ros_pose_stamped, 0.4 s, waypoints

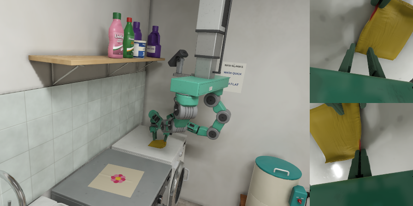R 359 -168 21, 17 5 -98, 28 -96 0, 3. L 454 -145 18, -14 -2 -99, -28 96 2, 33. Base. Camera -526 1345 841, 55 -80 -25, -81 -58 8
right_pose: {position: {x: 0.3593, y: -0.1680, z: 0.0213}, orientation: {x: -0.986, y: -0.141, z: -0.087, w: 0.012}}
right_gripper: {position: 0.0026}
left_pose: {position: {x: 0.4536, y: -0.1450, z: 0.0183}, orientation: {x: 0.140, y: -0.987, z: -0.002, w: 0.073}}
left_gripper: {position: 0.0328}
base: {forward: 0.0000, left: 0.0000, turn_left: 0.000}

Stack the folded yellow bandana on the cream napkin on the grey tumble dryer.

right_pose: {position: {x: 0.3593, y: -0.1689, z: 0.0206}, orientation: {x: -0.986, y: -0.141, z: -0.087, w: 0.015}}
right_gripper: {position: 0.0010}
left_pose: {position: {x: 0.4750, y: -0.1469, z: 0.0094}, orientation: {x: 0.140, y: -0.989, z: -0.047, w: 0.011}}
base: {forward: 0.0000, left: 0.0001, turn_left: 0.000}
